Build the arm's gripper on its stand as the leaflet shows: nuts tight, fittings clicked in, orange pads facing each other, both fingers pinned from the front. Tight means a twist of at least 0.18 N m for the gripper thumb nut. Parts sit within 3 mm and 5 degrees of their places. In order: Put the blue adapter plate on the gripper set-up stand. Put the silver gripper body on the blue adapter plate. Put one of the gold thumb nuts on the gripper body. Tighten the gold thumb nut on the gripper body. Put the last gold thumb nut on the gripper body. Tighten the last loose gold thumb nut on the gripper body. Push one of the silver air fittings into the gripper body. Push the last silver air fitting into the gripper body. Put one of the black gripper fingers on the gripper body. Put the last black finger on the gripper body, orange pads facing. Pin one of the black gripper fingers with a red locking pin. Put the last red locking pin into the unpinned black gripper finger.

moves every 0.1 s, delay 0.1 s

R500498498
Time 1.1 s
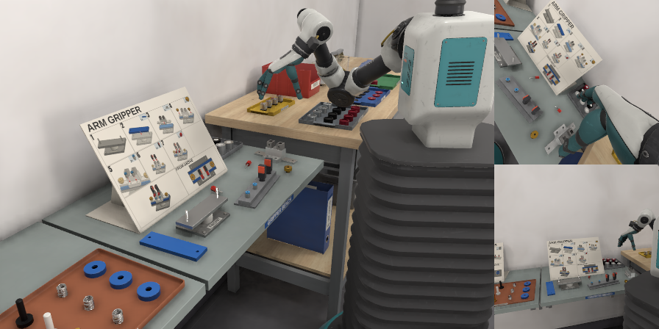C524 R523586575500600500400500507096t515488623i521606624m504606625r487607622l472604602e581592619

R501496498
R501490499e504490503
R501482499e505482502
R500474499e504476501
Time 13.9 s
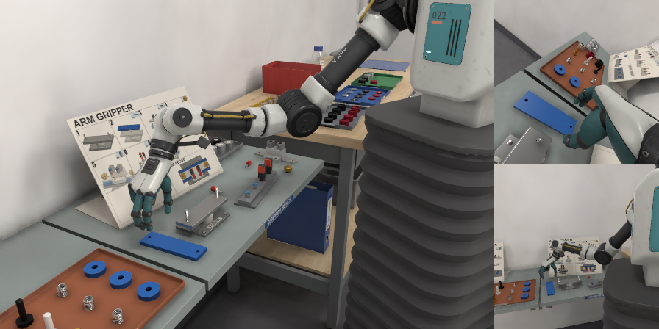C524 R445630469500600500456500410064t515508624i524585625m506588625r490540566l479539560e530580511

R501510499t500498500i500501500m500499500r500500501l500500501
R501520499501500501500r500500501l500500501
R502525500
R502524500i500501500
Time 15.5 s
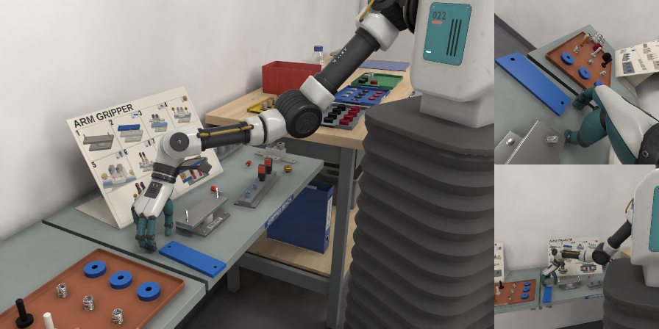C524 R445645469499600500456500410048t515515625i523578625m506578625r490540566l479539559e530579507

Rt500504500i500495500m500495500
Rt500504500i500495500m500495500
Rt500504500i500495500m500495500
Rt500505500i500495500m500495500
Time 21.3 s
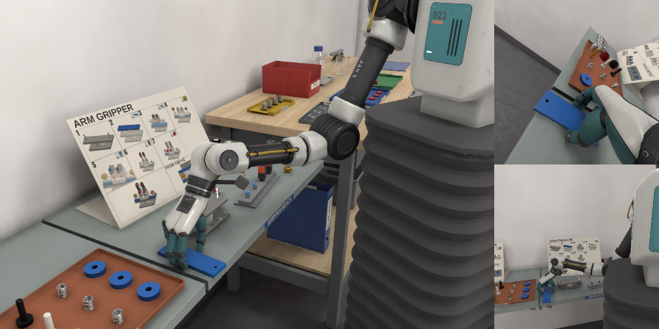C524 R466645452500600500446500416046t515515624i524576625m506576625r490540566l478539559e551592501

Rt500506500i500498500m500498500
Rt501517497i499492499m500494498r500501498l501500498
Rt502527494i499487498m500488496r500500497
Rt502528493i499487498m500487496r500500497l501500497
Rt502529492i499485497m500485495r500500497
Rr500500497l500500498
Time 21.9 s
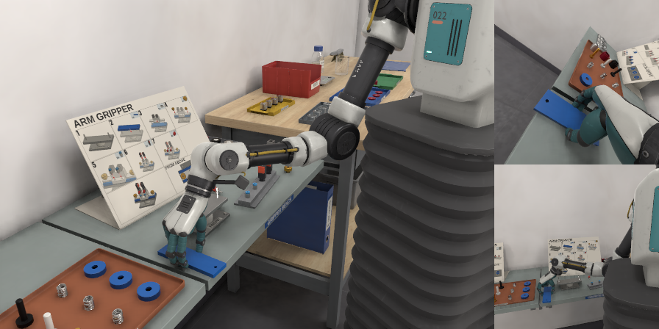C524 R466645452500600500446500416043t515518624i524575625m506575625r490540563l479539557e551592501

Rr500500497l500500498
Ri498485497r500500497l500501498
hold
R501495499m499485496r500501498l500501498
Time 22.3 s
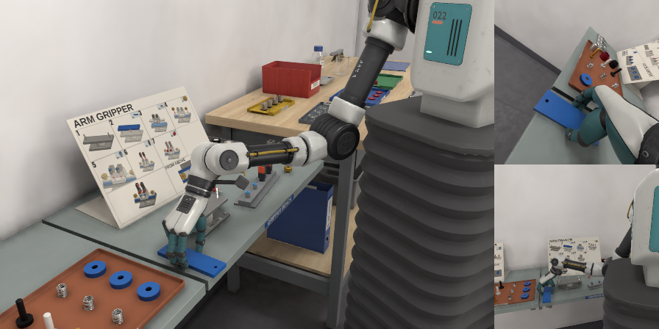C524 R466645452500600500446500416042t515518624i524575625m507575625r491540560l479540554e551592501

R501491499
R501485500
R501480501500501500500t503529493r499501498l500501499
R501469505500505500500
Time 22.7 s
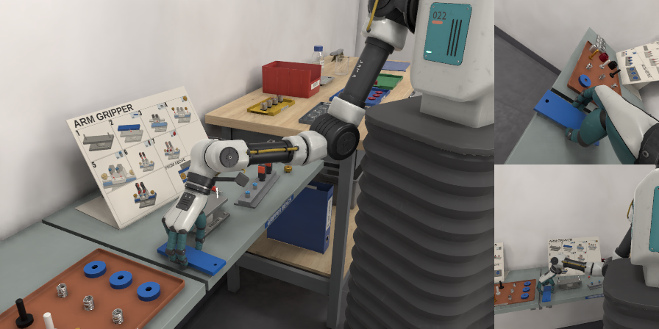C524 R466642452500600500446500416042t515518624i524575625m506575625r491541558l479541552e551592501

R502462509500510500500
R502459514500515500500t503529492r500502499l500500499
R503461517500518500500
R503468518500519500500
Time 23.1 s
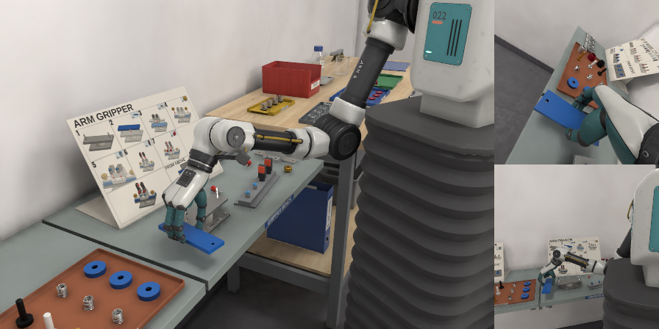C524 R466630455500600500438500422042t515518624i524575625m506575625r490542556l478542551e553593503

R503477517500519500500
R502485516500518500500
R503491517500518500500
R503495517501519500500
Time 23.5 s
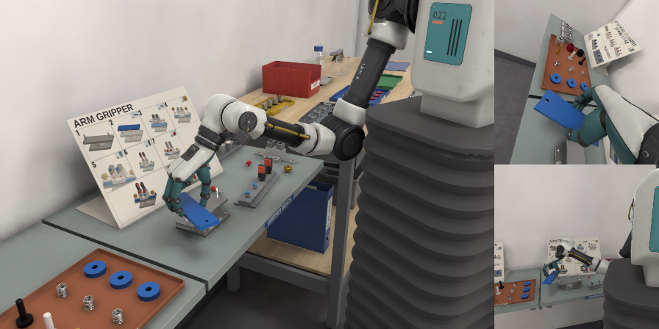C524 R467618463500600500417499445042t516518624i524575625m506575625r490543556l478542551e556595505

R503497517501519500500
R503498517500519500500
R503498517500518500500
R503498517501518500500
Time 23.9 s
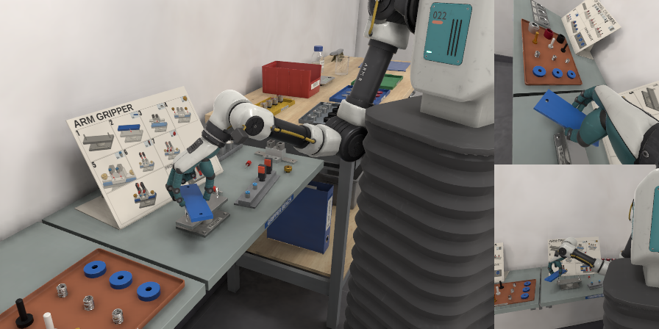C524 R467617471500600500405499470042t516518624i524575625m506575625r490543556l478542551e560596507

R502498517501519500500
R502498517500519500500
R502498517500519500500
R502498517501519500500t501529492
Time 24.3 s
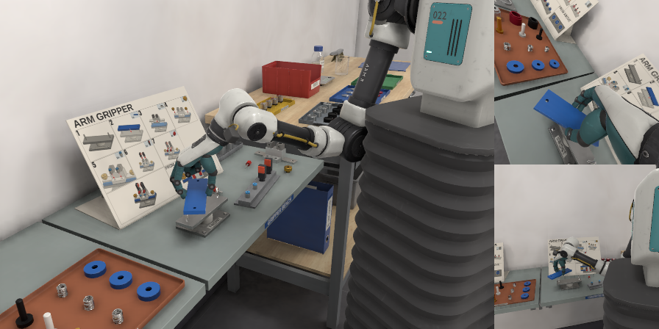C524 R468618479500600500400500497042t516518624i524575625m506575625r490543556l478542551e562596507

R503498517501518500500
R503498517500518500500
R503498517500519500500
R502500516500518500500
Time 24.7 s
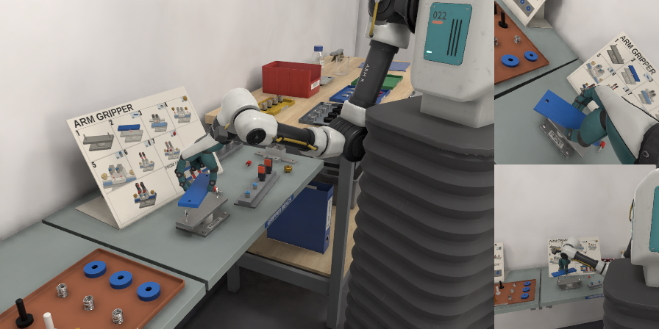C524 R468617486500600500403500524042t515518624i524575625m506575625r490543556l478542551e562597508

R502504515501517500500
R502513511501512500500
R502521506500507500500
R502515502
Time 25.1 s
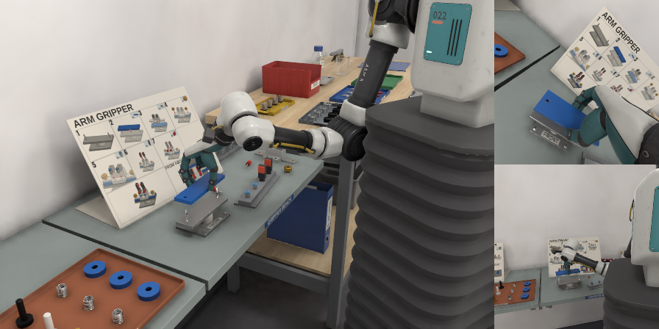C524 R469621492500600500411500546042t515518624i524575625m506575625r490543556l478542551e562597509

R501504500
hold
hold
R502500500
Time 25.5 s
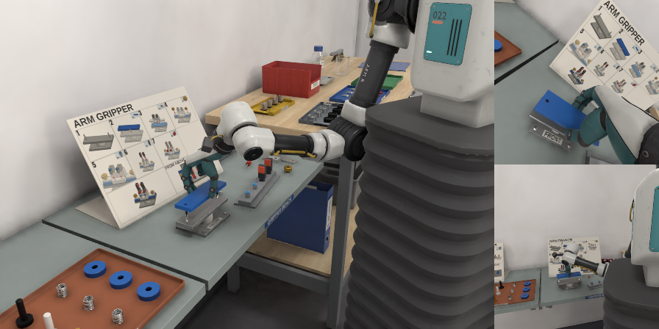C524 R469625493500600500413500548042t515518624i524575625m506575625r490543556l478542551e563597510

R502502500501500500500
R501503500
R501503500
R501502500
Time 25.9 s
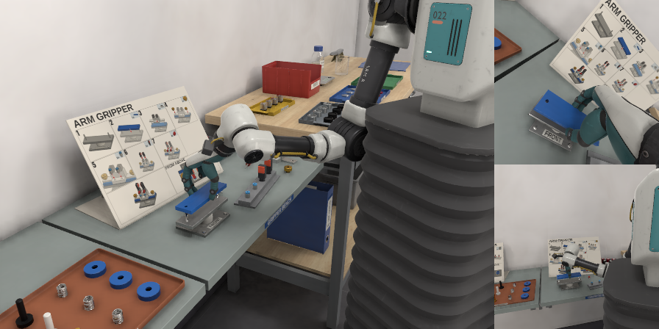C524 R469627493500600501413500548042t515518624i524575625m506575625r490543556l478542551e564597510

R501502500
hold
hold
hold
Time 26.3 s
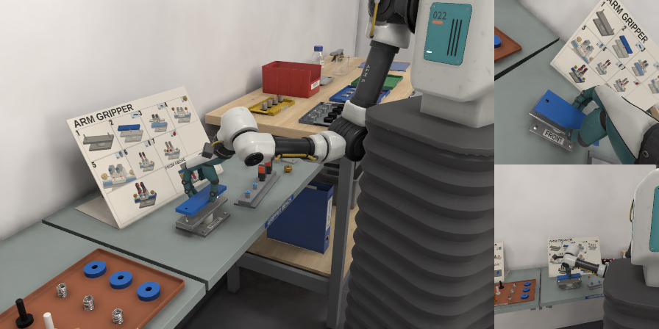C524 R469628494500600501413500548042t515518624i524575625m506575625r490543556l478542551e564597510

R501503499
R501509499
R501513499
R501512499
R501507499
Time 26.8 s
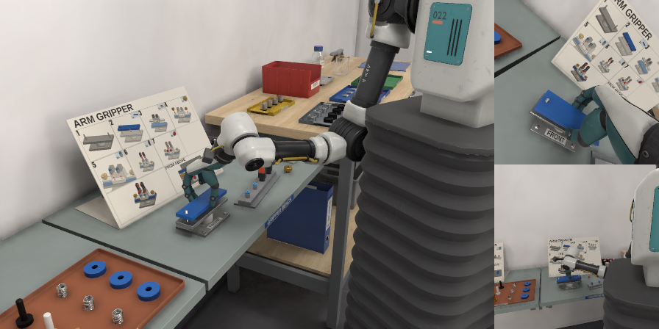C524 R469632494500600501413500549042t515518624i524575625m506575625r490543556l478542551e565597510

R501503499499500501500
hold
hold
R501500500t502522495i499489498m499488497
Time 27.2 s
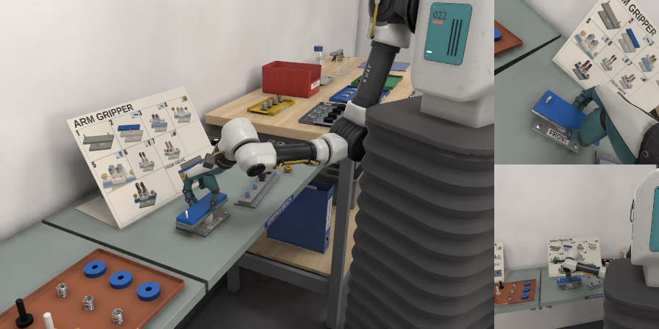C524 R469634493499600500413499548042t515518624i524575625m506575625r490543556l478542551e566597511

Rt501508499i500496499m500496499
Rt500499500i500501500m500501500
Rt500497500i500503500m500503500
R501500499t500496500i500505500m500505500
Rt500484500i500517500m500517500r500498504l500499504
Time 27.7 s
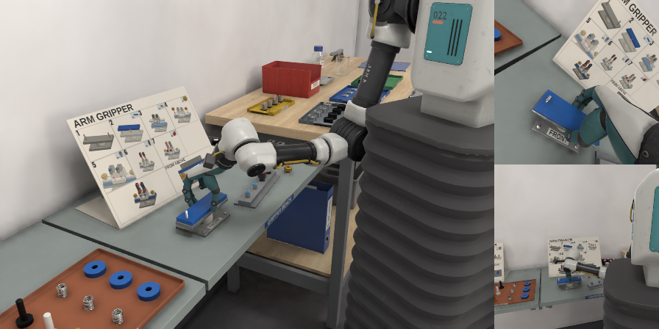C524 R469635494499600500413499548048t515515624i524577625m506578625r490543556l478542551e566597511

Rt500483500i500516500m500516500l500499503
Rt500489500r500498507l501498505
Rr500499504l500500503
Rr500500504l500501503
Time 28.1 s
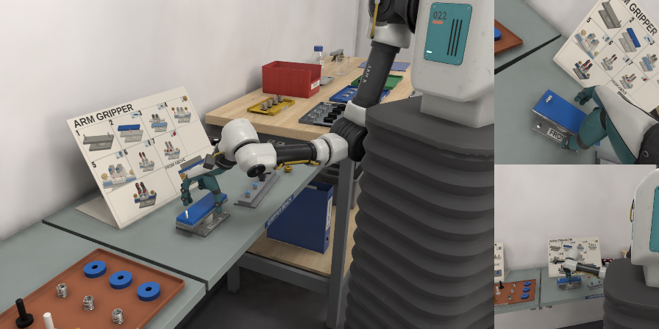C524 R469635493499600500413499548080t515499625i524594625m506594626r490541560l478540554e566597511

R500496500r500500502l500500502
R500485501500499500500r500500502
R499473505500498500500r500500502
R495469520501495500500l501500501
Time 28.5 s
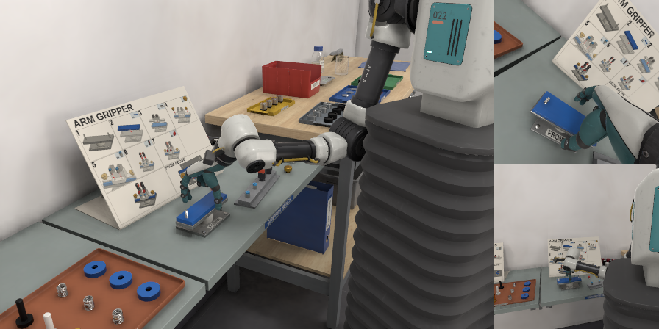C524 R469631494499600500412499548081t515499625i524594625m506594625r490541565l478540558e565597511

R491473537501491500500
R489480548500487499500
R488485551500486499500l500499501
R490487547500487500500
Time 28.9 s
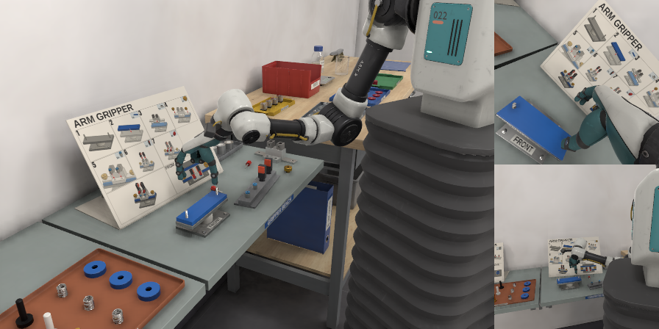C524 R464622510500600500406500534081t515499625i524594625m506594625r490541566l479540559e560594530

R492488539500489500500
R496492522
R499496506500498500500
hold
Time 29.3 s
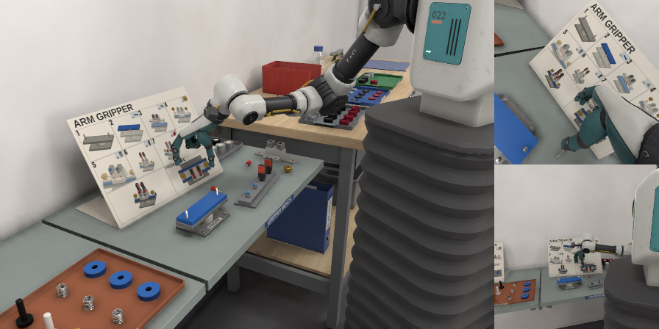C524 R461618524500600500403500522081t515499625i524594625m506594625r490541566l479539560e556581557

hold
hold
hold
R500499499
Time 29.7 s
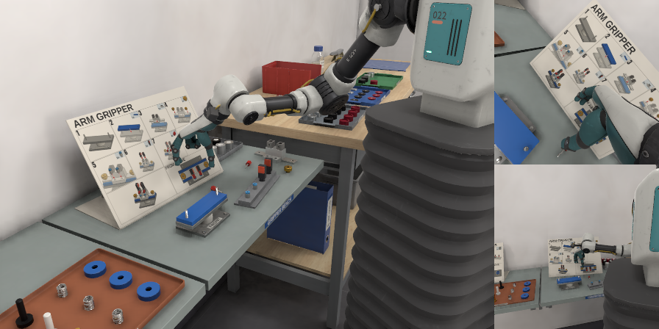C524 R461618524500600500402500522081t515499625i524594625m506594625r490541566l479539560e556580557

R499499499
hold
hold
hold
hold
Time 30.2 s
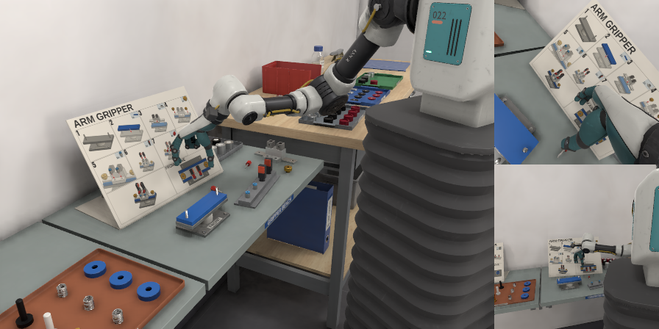C524 R461618524500600500402500522081t515499625i524594625m506594625r490541566l479539560e556581557

B499501493
B497503480
B495506464
B493508452
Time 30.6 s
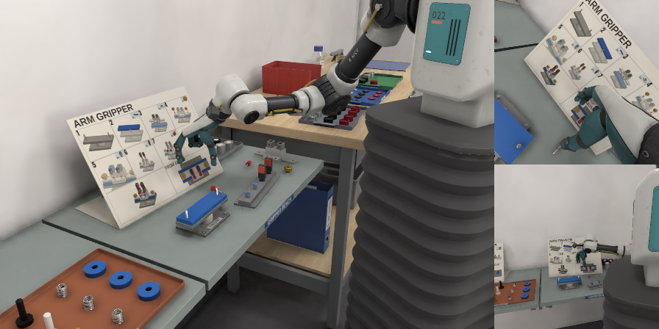C524 R464619529500600500403500526081t515499625i524594625m506594625r490541566l479539560e559581558

B492509442
B491511433
B491512427
B490512425
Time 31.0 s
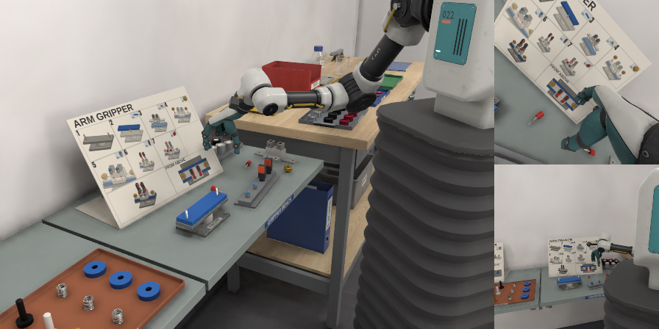C524 R482619553500600500410500543081t515499625i524594625m506594625r490541566l479539560e578581563

B491511428
B491511432
B492510441
R499499499500500500500 B493508452
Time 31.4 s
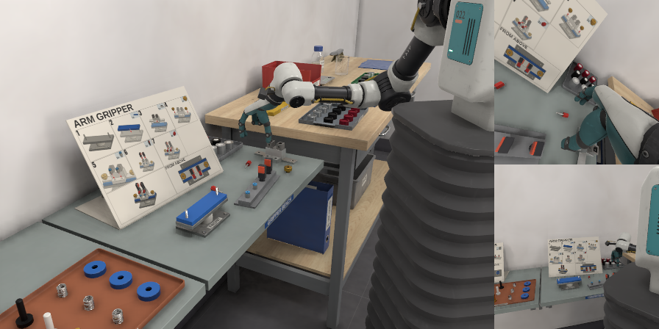C524 R507618575500600500421500561081t515499625i524594625m506594625r490541566l479539560e604581566

B495506464
B497503478
hold
hold
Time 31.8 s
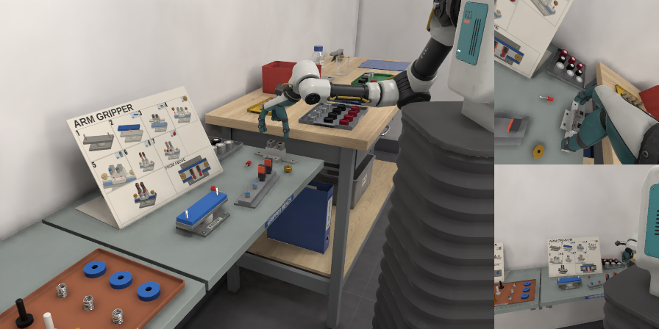C524 R519618583500600500427500568081t515499625i524594625m506594625r490541566l479539560e617580565

hold
hold
hold
hold
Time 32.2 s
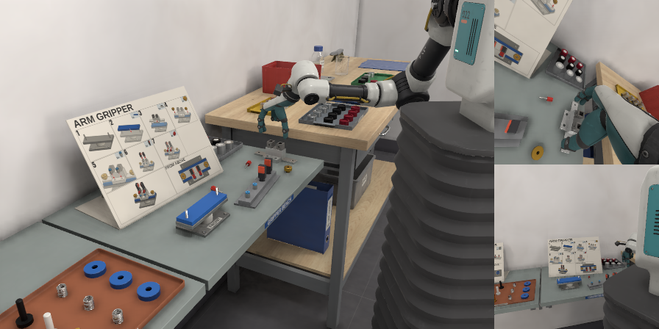C524 R519619584500600500427500568081t515499625i524594625m506594625r490541566l479539560e618580565

hold
R500499499
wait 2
R503496512500496500500
R506494526500493500500
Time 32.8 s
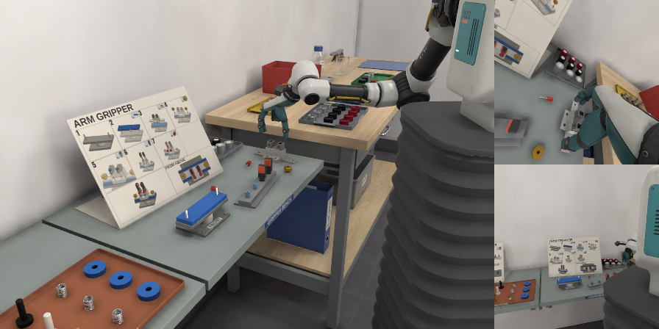C524 R519619583500600500427500568081t515499625i524594625m506594625r490541566l479539560e618580565

R507496533500491500500
R507502532500491500500
R505510521500494500500
R502517508
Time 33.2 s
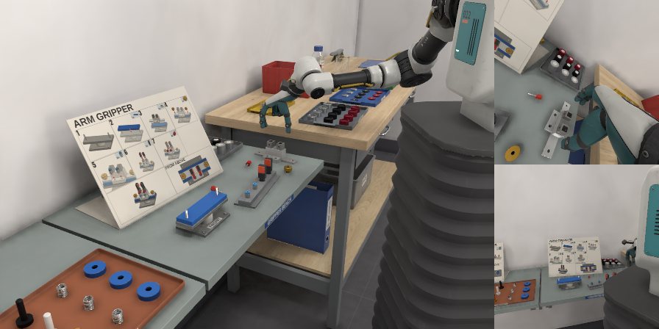C524 R521618594500600500420500560081t515499625i524594625m506594625r490541566l479539560e622565579

R500513500
hold
hold
R500499499
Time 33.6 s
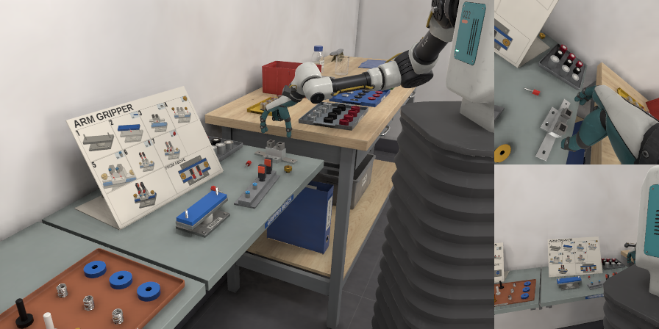C524 R522623598500600500418500557081t515499625i524594625m506594625r490541566l479539560e623567578

R500501499
R499511499
R499521499
R500526499
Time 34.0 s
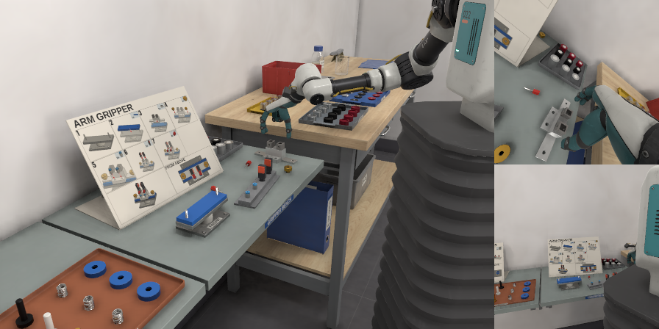C524 R522624598500600500418500557081t515499625i524594625m506594625r490541566l479539560e622569576

R500525499
R500520498
R500516498
R500508499
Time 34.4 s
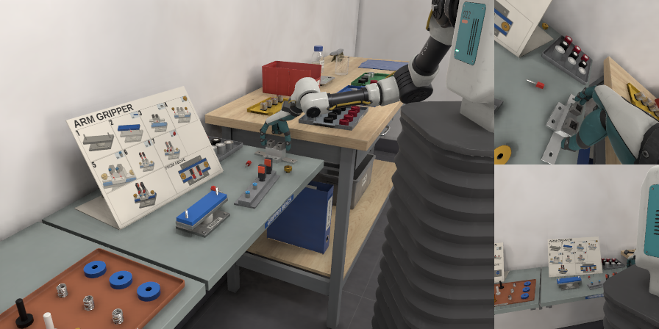C524 R522636598500600500418500557081t515499625i524594625m506594625r490541566l479539560e621577569

hold
hold
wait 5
Rt500504500i500495500m500495500
hold
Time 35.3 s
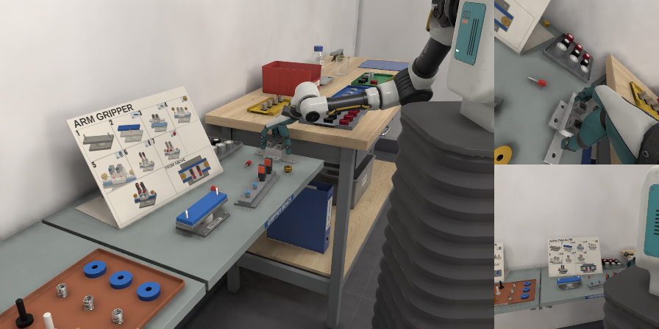C524 R522639598500600500418500557081t515499625i524594625m506594625r490541566l479539560e620578567

Ri500495500m500495500
Rt500503500i500495500m500495500
Rt500503500i500495500m500495500
Rt500503500i500495500m500495500
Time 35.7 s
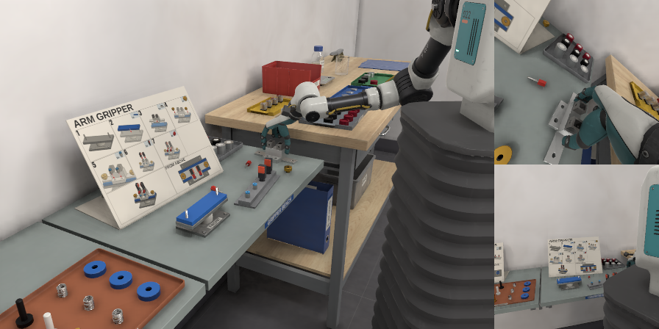C524 R522639598500600500418500557068t515504625i524587625m506587626r490541566l479539560e620578567

Rt500503500i500499500m500500499
Rt500503500i500501500m500501500
Rt500504500i500497500m500497500
Rt501517499i499490500m500490499r500500498l500501498
R500498499t502528497i499484499m500485497r500500497l501500497
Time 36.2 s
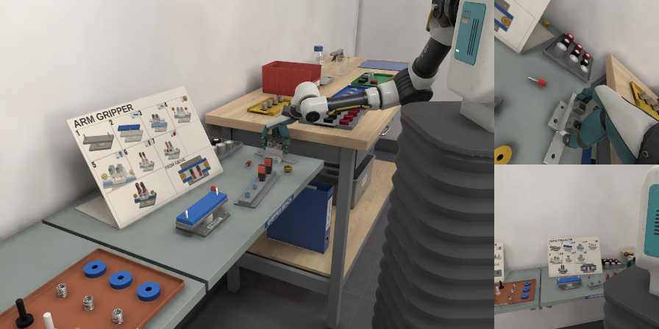C524 R522639598500600500418500557063t515507625i524585625m506585625r490541566l478539559e620578567

Rt502531495i499484498m500484496r500500497l501501497
Rt502533495i499482498m500483497r500500497l501501498
Rr500500497l500500498
Rr500500497l500500498
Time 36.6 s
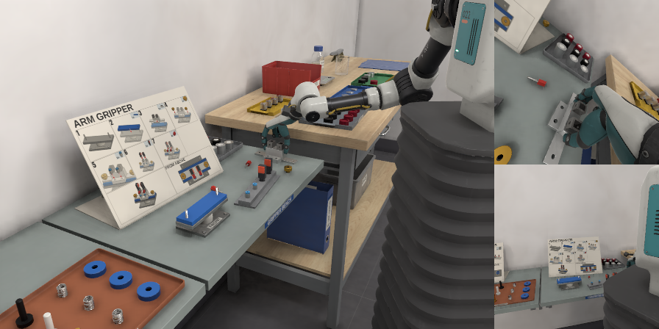C524 R522639598500600500418500557060t515508625i524583625m507583625r490541562l479540556e620578567

Rt502533494m499484496r500500497l500500498
hold
R500496499r500501497l500501498
R500493499
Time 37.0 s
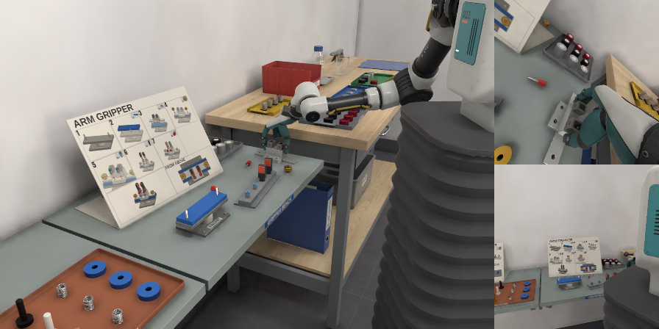C524 R522639598500600500418500557060t515508625i524583625m506583625r490541559l479540553e620578567

R500488499
R500483498r499501499l500501499
R497477493500496500500
R491472483500491500500
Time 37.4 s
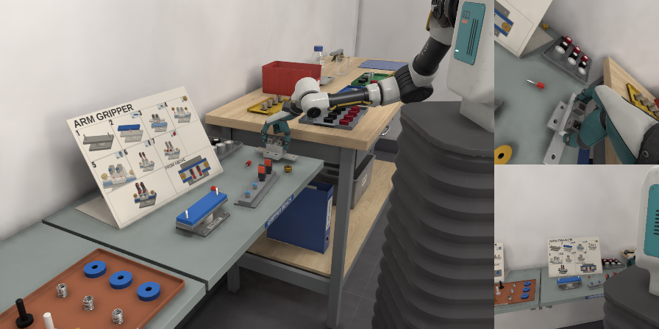C524 R522635598500600500418500557060t515508625i524583626m506583625r490542557l478541552e621576569

R485471473500487500500
R480473466501484500500
R478476463501482500500
R478477462500481500500
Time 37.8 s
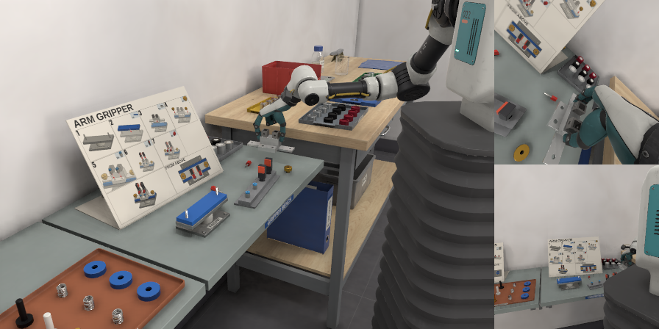C524 R515623586500600501408499539060t515508625i524583626m506583625r490542556l478542551e619575571

R479476461500480500500
R479476461500480499500
R479477461501481499500
R479479461500482500500
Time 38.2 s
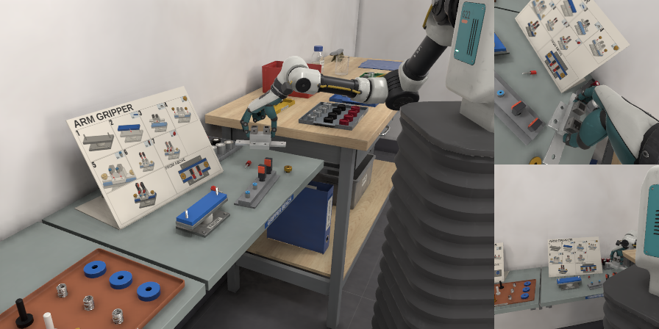C524 R506614570501600502401500511060t515508625i524583626m506583625r490542556l478542551e610580565

R479482460500481500500
R479486459500481501500
R479491458500481500500
R479496456499481500500
